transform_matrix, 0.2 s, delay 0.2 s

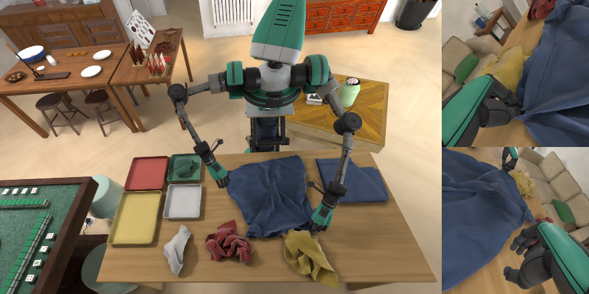R 462 -290 124, 2 0 -100, 72 70 2, 30, tips 15 25 124, 21 69 125, 4 69 125, -13 69 122, -27 72 109. L 661 140 26, 4 -3 -100, -82 57 -5, 0, tips 13 -50 123, 22 -55 127, 3 -59 124, -12 -50 118, -26 -53 107. Base. Camera 1006 -200 1108, -61 -8 -79, -1 100 -9
right matrix: -0.697 0.717 0.020 0.462 0.717 0.697 0.004 -0.290 -0.011 0.017 -1.000 0.124; gripper: 0.030; thumb: 0.015 0.025 0.124; index: 0.021 0.069 0.125; middle: 0.004 0.069 0.125; ring: -0.013 0.069 0.122; little: -0.027 0.072 0.109
left matrix: -0.567 -0.822 0.041 0.661 -0.823 0.567 -0.031 0.140 0.002 -0.052 -0.999 0.026; gripper: 0.000; thumb: 0.013 -0.050 0.123; index: 0.022 -0.055 0.127; middle: 0.003 -0.059 0.124; ring: -0.012 -0.050 0.118; little: -0.026 -0.053 0.107
base: 0.000 0.000 0.000

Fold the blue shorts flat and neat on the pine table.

right matrix: -0.709 0.705 0.001 0.436 0.705 0.709 0.002 -0.296 0.001 0.002 -1.000 0.115; little: -0.028 0.071 0.109
left matrix: -0.568 -0.822 0.041 0.661 -0.823 0.567 -0.030 0.140 0.001 -0.051 -0.999 0.026; thumb: 0.020 -0.080 0.105; index: 0.019 -0.030 0.116; middle: 0.005 -0.047 0.118
